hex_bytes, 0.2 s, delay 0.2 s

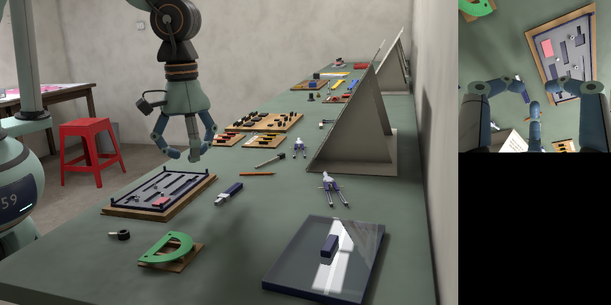R -91 224 742, -1 100 0, -30 0 95, 36, tips 0 -26 132, 23 13 133, -23 13 132. Base. Camera 316, -2 28 96, 100 7 0

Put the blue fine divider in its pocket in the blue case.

6D77AB81E81280449EBF7800800800800800800800800800800800800
